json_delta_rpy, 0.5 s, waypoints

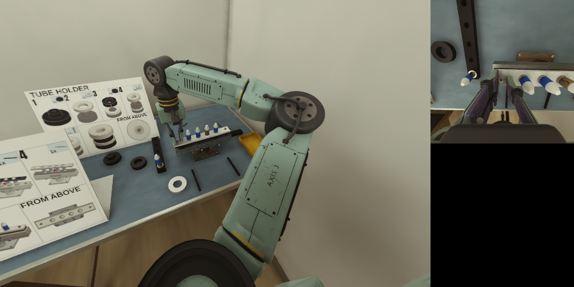R 693 1 123, 0 0 -100, 15 -99 0, 15. Base. Head -16 43. Camera 236 -23 494, 70 -20 -68, -28 -96 0

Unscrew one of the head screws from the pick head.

{"arm": {"position": {"x": -1.9, "y": 1.2, "z": 0.1}, "rotation": {"roll": -0.1, "pitch": -0.1, "yaw": -68.7}}}
